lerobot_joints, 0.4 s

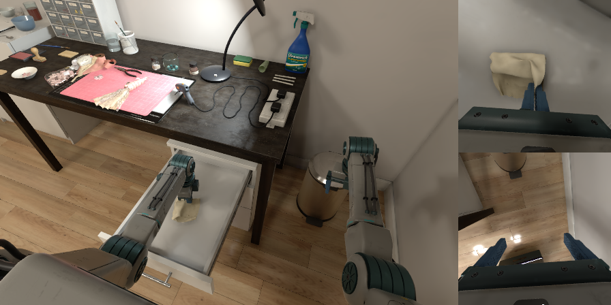R joints 42 -9 52 -16 -96 13, 713 -168 669, -1 -16 -99, -14 -98 16, 110. L joints 21 13 61 12 -83 102, 589 377 522, -1 0 -100, 95 31 -1, 2. Torso joints 660. Head 21 46. Camera 130 30 1371, 65 25 -72, 36 -93 0
{"right_j1.pos": 41.6, "right_j2.pos": -9.3, "right_j3.pos": 52.3, "right_j4.pos": -16.0, "right_j5.pos": -95.5, "right_j6.pos": 12.9, "right_grip.pos": 100, "left_j1.pos": 21.5, "left_j2.pos": 13.1, "left_j3.pos": 60.9, "left_j4.pos": 12.3, "left_j5.pos": -83.3, "left_j6.pos": 101.7, "left_grip.pos": 2, "t1.pos": 659.9, "pan.pos": 21.0, "tilt.pos": 46.1}

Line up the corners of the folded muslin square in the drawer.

{"right_j1.pos": 41.6, "right_j2.pos": -9.3, "right_j3.pos": 52.3, "right_j4.pos": -16.0, "right_j5.pos": -95.6, "right_j6.pos": 12.9, "right_grip.pos": 100, "left_j1.pos": 22.2, "left_j2.pos": 13.0, "left_j3.pos": 59.6, "left_j4.pos": 12.2, "left_j5.pos": -82.7, "left_j6.pos": 104.6, "left_grip.pos": 5, "t1.pos": 660.0, "pan.pos": 21.0, "tilt.pos": 46.1}
